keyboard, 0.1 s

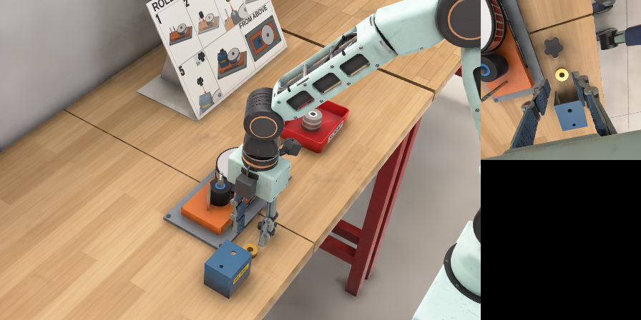R 85 957 854, 0 100 0, 83 0 -56, 46. Base. Camera 1890, 4 67 74, 100 -7 0

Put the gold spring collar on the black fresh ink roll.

> f9 w1
